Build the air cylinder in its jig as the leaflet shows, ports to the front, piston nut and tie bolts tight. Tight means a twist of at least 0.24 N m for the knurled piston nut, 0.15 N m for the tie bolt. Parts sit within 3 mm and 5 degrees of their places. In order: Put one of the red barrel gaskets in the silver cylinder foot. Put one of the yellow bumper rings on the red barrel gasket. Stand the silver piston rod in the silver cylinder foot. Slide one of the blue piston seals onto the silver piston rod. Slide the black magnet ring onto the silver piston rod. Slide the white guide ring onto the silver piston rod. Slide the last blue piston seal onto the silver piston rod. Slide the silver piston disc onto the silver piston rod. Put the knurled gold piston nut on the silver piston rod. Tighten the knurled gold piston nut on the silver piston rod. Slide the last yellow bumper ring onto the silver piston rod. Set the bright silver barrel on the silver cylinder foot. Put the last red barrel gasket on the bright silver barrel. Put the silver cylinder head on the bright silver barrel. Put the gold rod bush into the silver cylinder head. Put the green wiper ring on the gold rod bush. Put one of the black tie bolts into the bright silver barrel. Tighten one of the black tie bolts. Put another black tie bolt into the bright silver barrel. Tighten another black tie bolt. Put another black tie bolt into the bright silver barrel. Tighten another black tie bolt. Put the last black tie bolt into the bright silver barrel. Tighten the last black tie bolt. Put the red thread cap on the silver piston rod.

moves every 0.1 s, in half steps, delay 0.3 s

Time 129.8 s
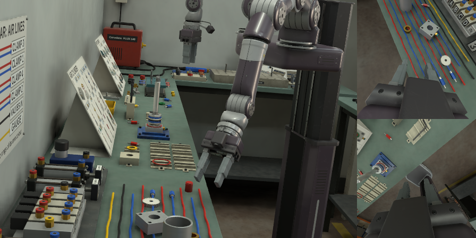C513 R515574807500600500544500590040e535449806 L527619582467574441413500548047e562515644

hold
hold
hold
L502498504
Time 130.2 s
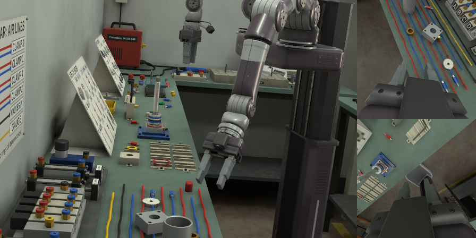C513 R515574807500600500544500590040e535449805 L528619581468573440412500547047e562515644

hold
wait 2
B502503500
B507513500
B514525500
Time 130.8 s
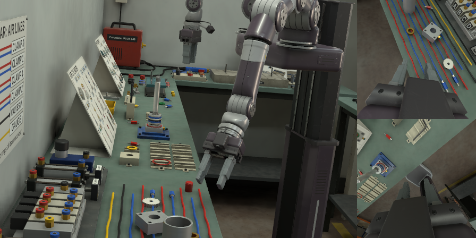C513 R515574807500600500544500590040e535449805 L528619581468573440412500547047e562515644

B521536500
B526544501
L497506491500500500500 B527548501
B527548500
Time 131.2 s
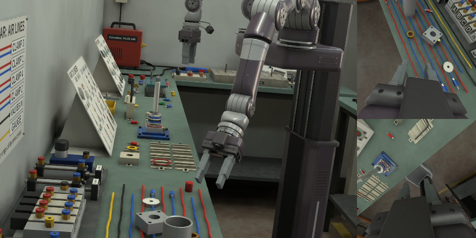C513 R513574800500600499544501590040e532449794 L526618574468573440412500547047e559515633

B524542500
B519533500
B512522500
B505509500
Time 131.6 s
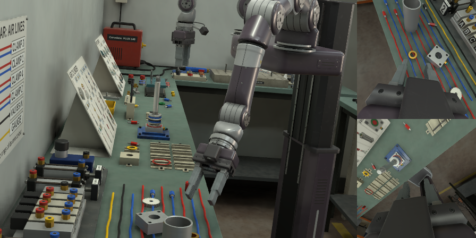C513 R507574777500600500543499590040e527449776 L520620551468573440412500547047e555515615

hold
hold
hold
hold
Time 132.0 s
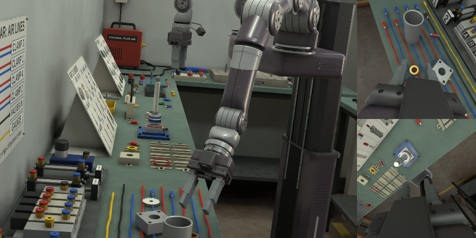C513 R504573766500600500544499590040e524449765 L518620539468573440412500547047e552514603

L501504496
hold
hold
hold
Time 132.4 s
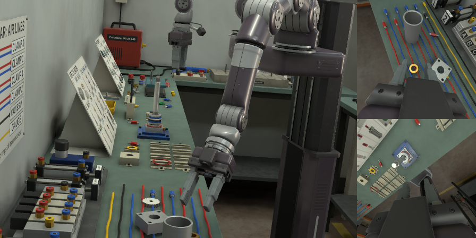C513 R504574767500600500543500590040e524449765 L518619540468573440412500547047e552515604

hold
L499530497
L497562491
L496566492
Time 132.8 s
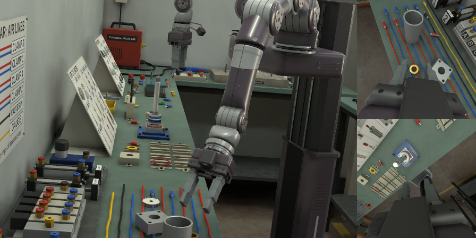C513 R504574767500600500543500590040e524449765 L518619540468573440412500547047e552515603

L498558499
L502540504
L504520505
L502506504
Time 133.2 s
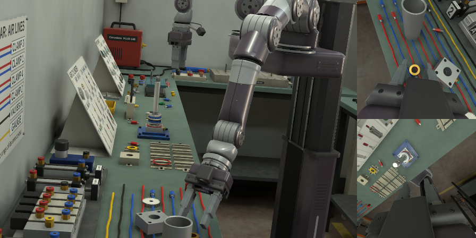C513 R504574766500600500543500590040e524449765 L517631539468573440412500547047e553531605

hold
hold
L500498500500500500460
L502498501500500500460
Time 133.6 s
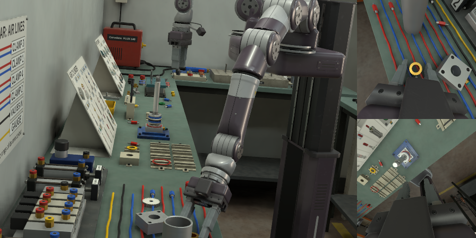C513 R504574767500600500543500590040e524449765 L517636539468573440412500547047e553534605

L502496501500500500462
hold
hold
hold
